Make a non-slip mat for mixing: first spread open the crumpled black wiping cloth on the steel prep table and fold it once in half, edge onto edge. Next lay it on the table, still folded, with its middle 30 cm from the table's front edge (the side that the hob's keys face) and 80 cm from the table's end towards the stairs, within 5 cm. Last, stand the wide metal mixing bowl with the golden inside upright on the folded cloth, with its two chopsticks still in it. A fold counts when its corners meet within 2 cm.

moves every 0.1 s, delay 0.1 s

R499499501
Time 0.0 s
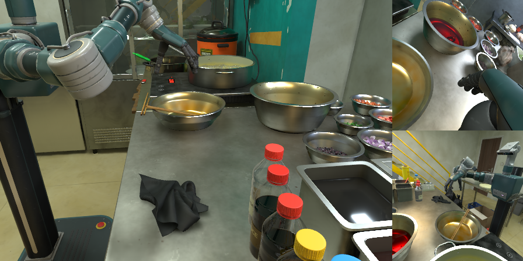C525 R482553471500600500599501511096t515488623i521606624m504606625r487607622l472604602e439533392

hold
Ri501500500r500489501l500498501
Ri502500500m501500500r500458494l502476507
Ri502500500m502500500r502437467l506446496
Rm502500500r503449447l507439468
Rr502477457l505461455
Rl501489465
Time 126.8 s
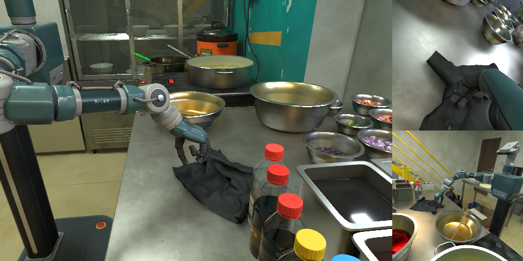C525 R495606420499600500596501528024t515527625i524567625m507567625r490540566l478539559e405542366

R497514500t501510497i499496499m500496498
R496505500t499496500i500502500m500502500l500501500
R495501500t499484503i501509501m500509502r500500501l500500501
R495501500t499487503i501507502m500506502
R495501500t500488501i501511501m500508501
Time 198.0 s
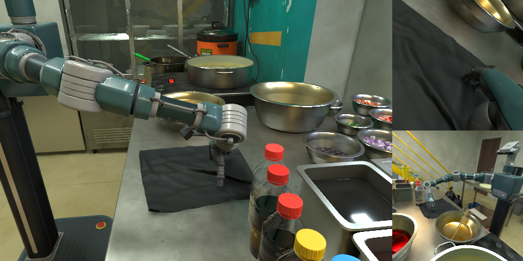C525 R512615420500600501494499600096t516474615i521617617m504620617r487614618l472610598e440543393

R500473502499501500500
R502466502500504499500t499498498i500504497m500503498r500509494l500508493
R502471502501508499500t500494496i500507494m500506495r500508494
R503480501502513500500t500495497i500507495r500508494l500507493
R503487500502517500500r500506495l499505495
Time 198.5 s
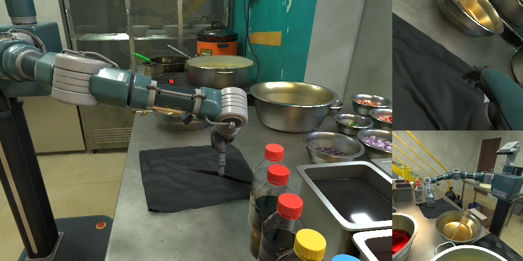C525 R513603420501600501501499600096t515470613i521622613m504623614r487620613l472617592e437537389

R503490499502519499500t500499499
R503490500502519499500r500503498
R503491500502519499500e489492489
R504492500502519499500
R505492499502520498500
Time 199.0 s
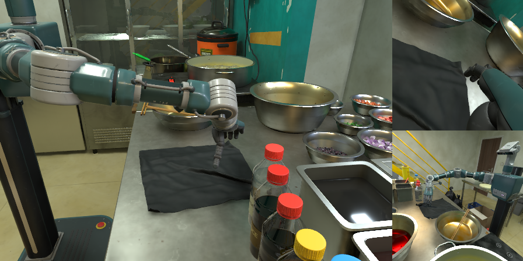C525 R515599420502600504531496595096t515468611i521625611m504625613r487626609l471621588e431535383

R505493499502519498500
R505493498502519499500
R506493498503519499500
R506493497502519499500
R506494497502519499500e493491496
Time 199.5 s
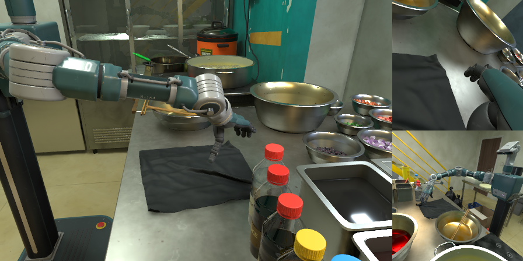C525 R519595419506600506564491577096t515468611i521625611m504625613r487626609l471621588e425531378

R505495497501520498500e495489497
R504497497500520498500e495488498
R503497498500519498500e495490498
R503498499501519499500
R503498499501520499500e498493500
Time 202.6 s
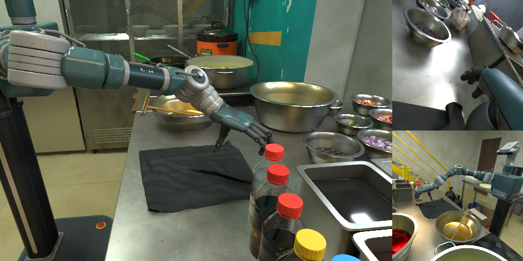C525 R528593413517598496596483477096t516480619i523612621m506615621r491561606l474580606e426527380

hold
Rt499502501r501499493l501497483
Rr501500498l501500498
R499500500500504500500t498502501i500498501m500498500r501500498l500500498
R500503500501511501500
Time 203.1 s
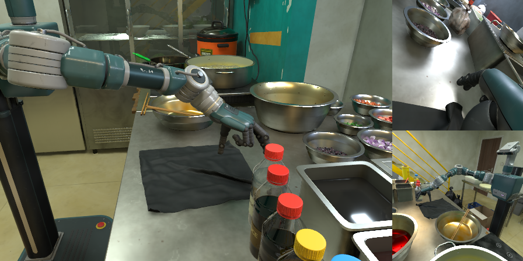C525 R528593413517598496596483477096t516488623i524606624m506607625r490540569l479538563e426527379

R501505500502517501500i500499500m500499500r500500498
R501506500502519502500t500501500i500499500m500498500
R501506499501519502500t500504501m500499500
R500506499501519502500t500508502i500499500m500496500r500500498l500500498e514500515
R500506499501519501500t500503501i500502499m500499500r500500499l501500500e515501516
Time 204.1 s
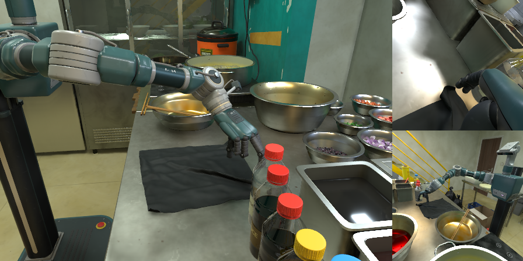C525 R529600411508600494563491423089t515496625i523600626m506599625r490540566l478539560e440529394

R500505499501519501500t500516502i500493501m500492500r500500497l501500497
R500506498502519501500t500501500i500499500m501500500r500500501l501500500
R501506498502519502500t500506500i500496500m500496500r499500500l501500500
R501506498502519502500t500493498i500503499m500501500r500500502l500500502e513507523
R501505499502519502500t500498499i500498499m500498500
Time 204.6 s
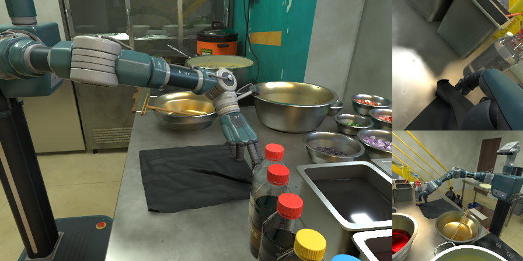C525 R530603409504600495537494407077t515503626i523595626m507595625r490540566l479539559e445532401

R500505499501519501500t500498500i500501500m500498500
R500508499501516501500t500510501i500495501m500493500r500500498l500500498
R500511499501512501500t500499500i500501500m500500499r500500499l500500499
R499514499501507501500t500507500i500495500m500497500r500500499
R499517500t500495499i500502499m500503500r500500501l500500501
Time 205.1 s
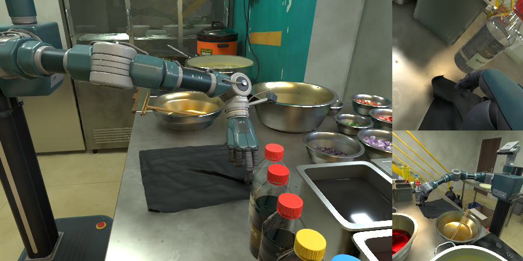C525 R531607409500600498508498400070t515506626i523592626m506589625r490540565l478539559e450537412

R499515501t500499499m500500501
Rt500495499i500501499m500502500
R498501501
Rm500501500
Rt500498500m500501500
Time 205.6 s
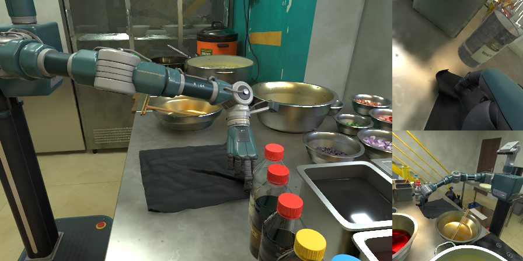C525 R531612409500600498506498400075t515502624i523592625m506592625r490540566l478539559e451541414

Rt500495500i500503500m500504500
R499501499499500500500m500505500
Rt500494500i500504500m500506500
R498501499t500495500i500503501m500506500
Rt500494500i500505501m500507500
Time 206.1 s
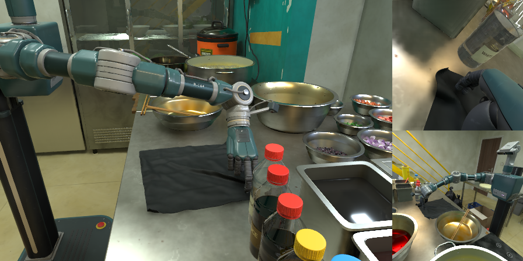C525 R531612408500600498506498400086t515495624i523596625m506597625r490540566l478539559e451541414

R498501499t500495499i500504500m500506499
Rt500494498i500504499m500507499
R499501499m500506499
Rt501495498i500505499m500504501
R498500499i500504499m500501501
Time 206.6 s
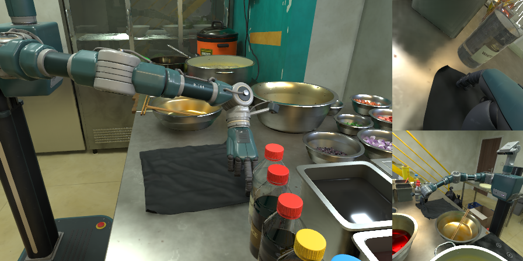C525 R531613408500600498506498400096t515488623i523602625m506606624r490540566l478539559e451541414

hold
Rt501500500
Rt500502501m500499500
hold
Rt499503501m500498500
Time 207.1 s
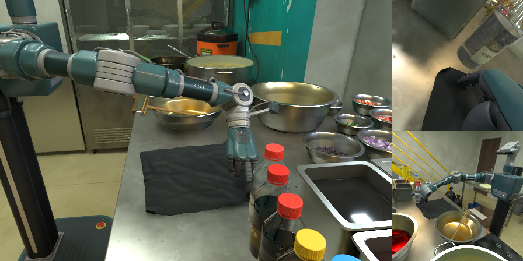C525 R531613407500600497506497400096t516485622i523606624m506608625r490540566l478539559e451541414

Rt499503501m500498501
Rt499503501
hold
Rt500502501
hold
R499499501t500502500m499498500
R499495501
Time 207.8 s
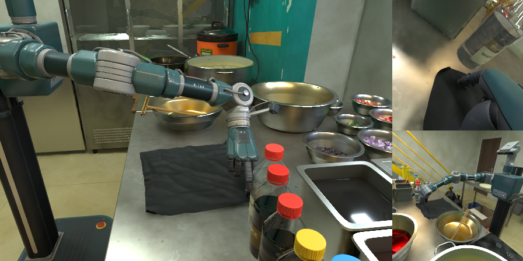C525 R531613407500600497506497400096t515488623i523606624m506607626r490540566l478539559e451541414

R498486501e501488502
R498476501t500499500m500501500e500479501
R498471501e501474502
R498476501m501501500e501479503
R499478501t500499500e502481504
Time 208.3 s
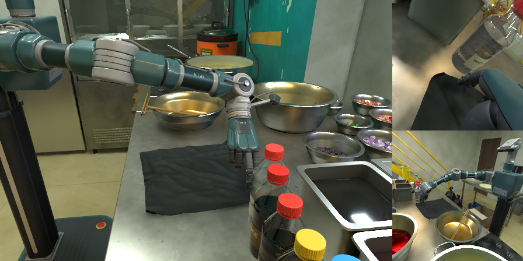C525 R531605407500600497506497400096t515488623i523606624m506606626r490540566l478539559e451533413

R499478501e501482503
R499480501e500483503
R498481500e501483503
R498486500e501486504
Re500493503
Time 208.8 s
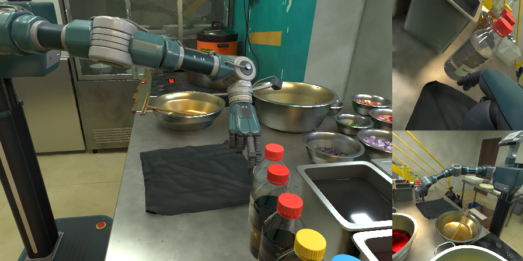C525 R531595407500600497506497400096t515487623i523606624m507606626r490540566l478539559e451523413

hold
hold
hold
hold
R496498507499492499500t500502501i500497501
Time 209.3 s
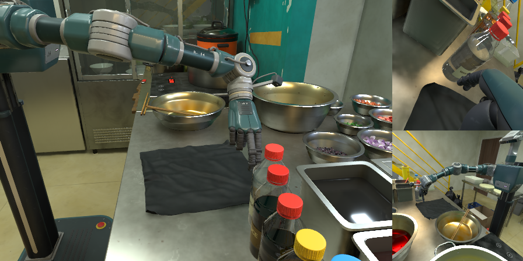C525 R531593407500600497506497400096t515487623i523606624m507606626r490540566l478539559e451521414

R495498513499484499500t500507502i500493502m500497500r500500499l501500499
R494497516499480500500t500502501i500497501m500498500r500500501l501500500
R494497515500480500500t500505501i500496501m500496500r499500500
R494497516500480500500t500510502i500494501m500494500r500500498l500500499
R494497515500480499500t500504501i500497500m500496500r500501500l500500501e493492486
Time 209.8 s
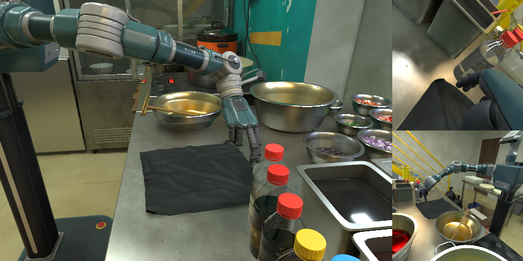C525 R529592414501600496537496407091t515494625i523599626m506601625r490540565l479539559e447517404

R494498516500480499500t500504501r501500500l500501500
R494498515500481500500t500511502i500496501m500495501r500500498l500501498
R494498515500481500500t500499499i500499500m500498500r500500501l501500500
R494498516499480500500i500498499m500497499l500499501
R494498515499480499500t500494498
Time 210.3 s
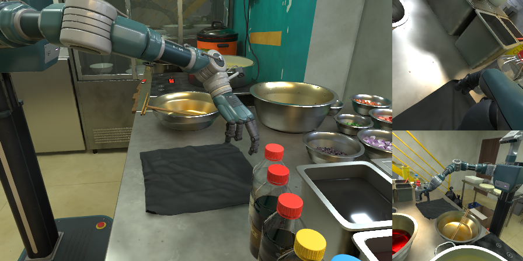C525 R527592420503600497564496423079t515502626i523595626m506596626r490540565l479539559e444514399

R495498515500480499500t500500499i500498499m500497500e493496490
R495498515500480500500e494495492
R495499516500480500500t500506501i500496501m500495501r500500499l500500499
R496499515500480499500t500501500i500498500m500498500l501500500
R496500515500480499500t500503500i500497500m500497500
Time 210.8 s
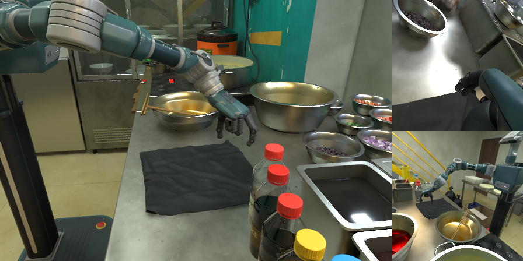C525 R525591428504600497587495451075t515501625i523592626m506592626r490540566l478539559e440512394

R496501515500480500500t500501499
R496501515500481500500t500502499i500498500m500497500
R496502515500481500500t500503500e497499496
R497502515500480499500t500508500i500494500m500495499l500500499e498500497
R497502515500480499500t500502500i500498500m500498500l500501500e498501497
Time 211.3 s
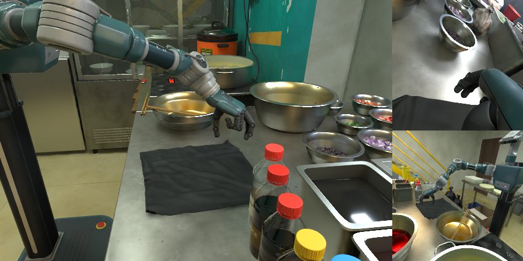C525 R524592435505600499598495483069t515505624i523589625m506589625r490540566l479539559e438512391

R497503515500480499500t500507500i500497500m500496500e498500498
R498502515501480500500t501515499i500492500m500492499r500500497l500501498
R498503515500480500500t500503500i500498500m500498500r500500501l500499500
R498502515500481499500t500497500l500499501
R498504515500481499500t499494500i500501500m500501501
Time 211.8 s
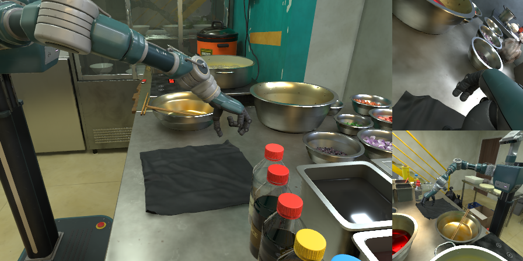C525 R523594443506600500598494519051t516516624i523582625m506582625r490540565l479539559e437512390

R498504515501480499500e502506502
R499504514500480499500t500501500i500497500m500497500e503509503
R498504514500480500500t500505500r500500499l500500499e504512504
R499504515500480500500t500503500m500498500r499500500l500501500e504514504
R498505516500480499500t500505500i500498500m500498500e504518505
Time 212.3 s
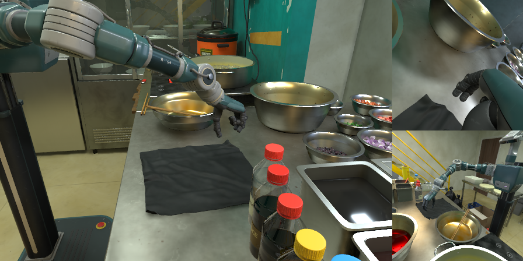C525 R523597450505600503586494551052t515514624i523581625m506581625r490540566l479539559e439514392

R498505516500480499500t501510499i500494500m500494499r500500498l500501498
R498504515500480499500t500502500i500499500m500499500r501500500l501500500
R498504514500481499500t500498500i500499500m500499500
R498502509500488500500r500500501l500499501
R498500504500495500500
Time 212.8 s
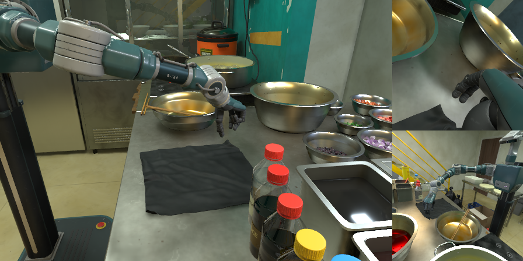C525 R523599457505600505563493577045t515518624i523578625m506578625r491540566l479539559e440524394

hold
hold
hold
hold
R498508504499507501500
R497516506498514502500
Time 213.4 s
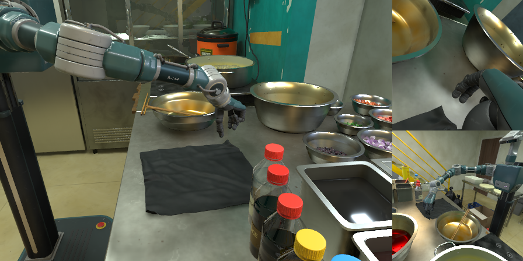C525 R523599458504600505562493578046t515516624i523578625m506577625r490540566l478539559e441525395

R496520508498517502500
R497519506498515501500e510487514
R497519504498510501500
R497517501499506501500
R497511500499503501500
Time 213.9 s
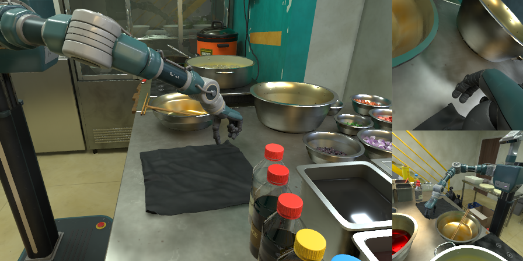C525 R522610460502600501579498561046t515516624i523578625m506577625r490540566l478539559e445521401

hold
hold
Rt500503500i500497500m500497500
Rt500505500i500495500m500495500
Rt500505500i500495500m500495500
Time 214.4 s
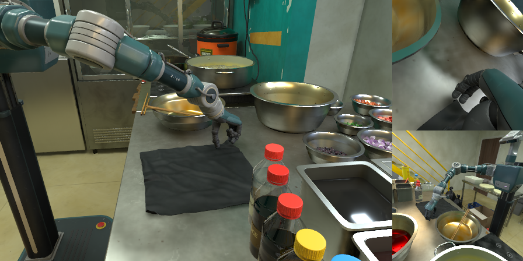C525 R521612459501600501580499560042t515518624i523575625m506575625r490540566l478539559e445521401

Rt500504500i500495500m500495500
Rt500504500i500495500m500495500
Ri500495500m500495500
Rt500504500i500495500m500495500
Rt500504500i500495500m500495500
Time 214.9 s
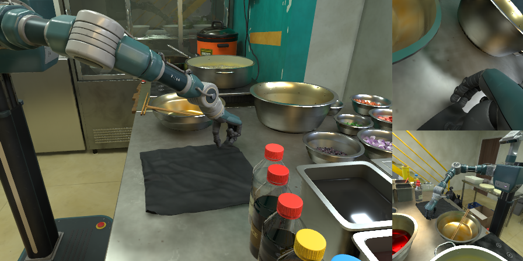C525 R521612460502600501580498560029t515523624i523568625m506568625r490540566l478539559e445521401

Rt500504500i500495500m500495500
Rt500504500i500495500m500495500
Rt499504500i500495500m500495500
Rt499505500i500495500m500495500
Rt500505500i500494500m500495500
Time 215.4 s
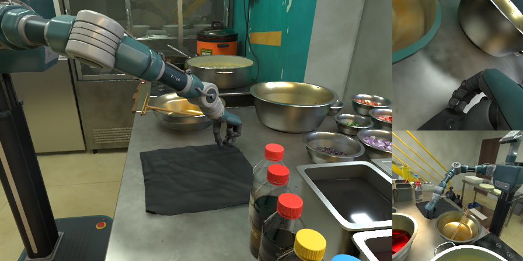C525 R521612460501600501580498560016t515529624i523560626m506560625r490540566l478539559e445521401

Rt500505500i500494500m500495500
Rt500505500i500494500m500495500
Rt500505500i500494500m500495500
Rt500505500i500494499m500495500
Rt500505500i500494499m500495500
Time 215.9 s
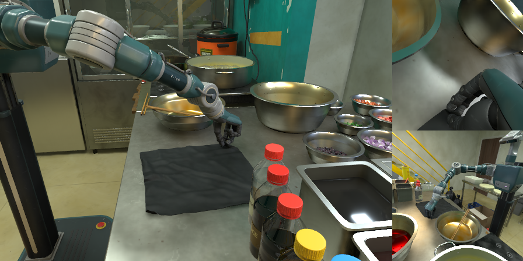C525 R521612459501600501580498560001t515537625i524552626m506552626r490540566l478539559e445521401

Rt500506500m500494500
Rt500508499m500495499
Rt501512497i499496499m499494497
Rt502527489i496489495m498487492r500500498l501501498
Rt505540479i493483491m497480487r500500497
Rt506543475i492481490m497477485l501501497
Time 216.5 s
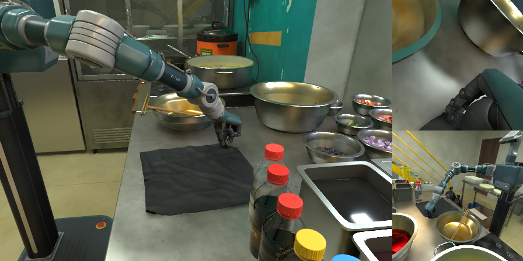C525 R521612459501600501580498560000t515539626i524547625m507550627r490540565l479539558e445521401

Rr500500497
Rr500500497l500500498
Ri492482490r500500497l500500498
Rr500500497l500500498
Rl500501498
R498498500r500501497l500501498
R495490498501502499500l500501498
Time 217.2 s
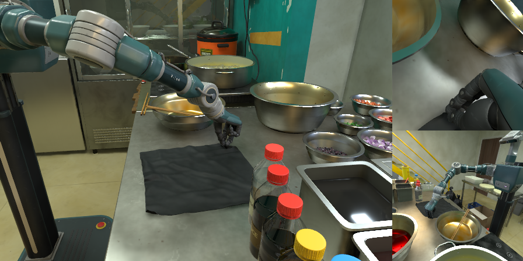C525 R521612459501600500580499560000t516540625i524547625m506550627r490540559l479540554e445521401

R491481495502504498500l500501498
R490475493502504497500i492481490r499501499e488489480
R489475492502504497500e486492479
R490475492502504497500r500501499e486494480
R490476493501504498500r500501499e487492483
